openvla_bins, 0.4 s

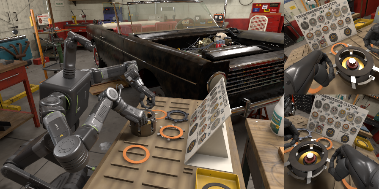R -14 149 1031, 18 73 66, 95 4 -30, 0, tips 17 40 106, 19 50 107, 6 44 69, -10 41 61, -22 40 55. L 31 86 1171, -2 100 6, -95 -4 30, 0, tips 17 -40 106, 19 -50 107, 7 -44 68, -10 -41 60, -21 -41 55. Base. Camera 642, -3 -92 -40

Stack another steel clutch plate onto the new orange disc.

151 128 120 128 128 128 0 128 128 128 128 128 128 128 128 128 128 128 128 128 128 128 152 130 120 127 128 127 0 128 128 128 128 128 128 128 128 128 128 128 128 128 128 128 128 128 128
